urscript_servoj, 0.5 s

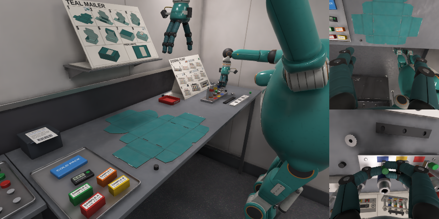R joints 61 67 -47 89 -94 92 117, 484 -338 75, -2 7 -100, -9 99 8, 4, tips 0 -12 129, 12 9 131, -12 9 131. L joints -13 145 28 79 -39 95 -78, 395 378 398, 1 1 -100, 0 -100 -1, 126, tips 0 75 145, 12 -74 147, -12 -74 147. Torso joints 487. Base. Camera -34 1007 461, 57 -72 -38, -78 -62 0
servoj([1.0568, 1.1724, -0.8235, 1.5601, -1.6431, 1.6052, 2.0504]) # right
rq_move(247) # right
set_thumb([0.000, -0.012, 0.129]) # right
set_index([0.012, 0.009, 0.131]) # right
set_middle([-0.012, 0.009, 0.131]) # right
servoj([-0.2352, 2.5334, 0.4813, 1.3851, -0.6798, 1.6547, -1.3643]) # left
rq_move(0) # left
set_thumb([0.000, 0.075, 0.145]) # left
set_index([0.012, -0.074, 0.147]) # left
set_middle([-0.012, -0.074, 0.147]) # left
set_torso([0.487])
set_base([0.000, 0.000, 0.0000])

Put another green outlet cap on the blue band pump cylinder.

servoj([1.0311, 1.1554, -0.8379, 1.5476, -1.6669, 1.5706, 2.0418]) # right
rq_move(255) # right
set_thumb([0.000, -0.008, 0.126]) # right
set_index([0.012, 0.004, 0.128]) # right
set_middle([-0.012, 0.004, 0.128]) # right
servoj([-0.2409, 2.5378, 0.4829, 1.3798, -0.6775, 1.6543, -1.3662]) # left
